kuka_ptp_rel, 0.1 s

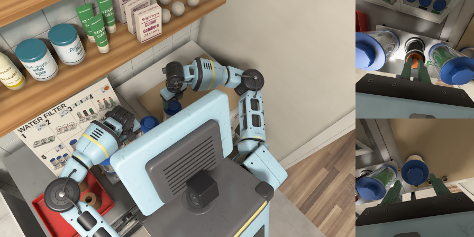R joints 129 48 -89 102 -79 99 -124, 497 -251 200, 0 0 -100, -2 -100 0, 74. L joints 133 13 -99 89 107 -85 74, 487 7 168, 0 0 -100, -2 -100 0, 16. Torso joints 416. Base. Camera 85 157 1164, 31 -34 -89, -66 -75 6

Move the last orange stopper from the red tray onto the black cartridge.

R: PTP_REL {A1 -1.13, A2 0.31, A3 -0.30, A4 0.62, A5 -0.95, A6 -1.00, A7 0.12}
L: GRIP(0.0)
